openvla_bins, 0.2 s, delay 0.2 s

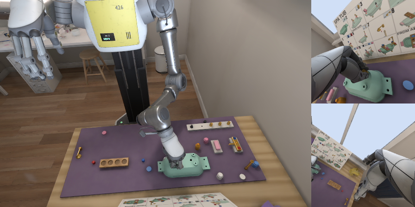R -266 -114 423, 5 69 72, 6 72 -69, 104, tips 9 -10 133, 25 112 135, 7 113 135, -11 113 131. L 75 262 697, 10 74 67, -55 -52 65, 7, tips 16 -35 135, 26 -56 136, 7 -62 136, -11 -46 60. Base. Camera 780, -5 -69 -72

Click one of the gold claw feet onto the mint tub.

128 128 128 128 128 128 255 128 128 128 128 128 128 128 128 128 128 128 128 129 121 122 128 129 129 90 128 130 128 128 125 128 128 126 128 128 128 131 128 128 128
